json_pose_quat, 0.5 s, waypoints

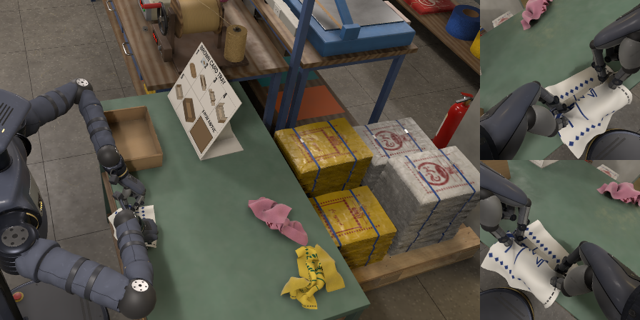R 399 -67 865, -27 22 -94, 95 20 -23, 0, tips 17 35 125, 21 51 126, 8 50 125, -10 42 56, -22 41 51. L 401 56 867, -26 -22 -94, -95 21 22, 1, tips 15 -36 124, 26 -50 126, 6 -54 126, -10 -43 56, -22 -42 51. Base. Camera 226 -1037 2270, 33 62 -72, 93 -36 11
{"right": {"position": [0.399, -0.067, 0.865], "rotation": [0.176, -0.633, -0.754, 0.002], "gripper": 0.000, "thumb": [0.017, 0.035, 0.125], "index": [0.021, 0.051, 0.126], "middle": [0.008, 0.050, 0.125], "ring": [-0.010, 0.042, 0.056], "little": [-0.022, 0.041, 0.051]}, "left": {"position": [0.401, 0.056, 0.867], "rotation": [0.174, 0.629, -0.757, -0.001], "gripper": 0.001, "thumb": [0.015, -0.036, 0.124], "index": [0.026, -0.050, 0.126], "middle": [0.006, -0.054, 0.126], "ring": [-0.010, -0.043, 0.056], "little": [-0.022, -0.042, 0.051]}, "base": [0.000, 0.000, 0.000]}

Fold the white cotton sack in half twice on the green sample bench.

{"right": {"position": [0.458, -0.068, 0.863], "rotation": [0.130, -0.632, -0.763, -0.036], "thumb": [0.018, 0.061, 0.115], "index": [0.020, 0.037, 0.120], "middle": [0.006, 0.040, 0.119], "little": [-0.021, 0.041, 0.051]}, "left": {"position": [0.461, 0.056, 0.864], "rotation": [0.126, 0.626, -0.769, 0.038], "gripper": 0.000, "thumb": [0.018, -0.060, 0.115], "index": [0.020, -0.037, 0.120], "middle": [0.005, -0.041, 0.119], "little": [-0.021, -0.042, 0.051]}}
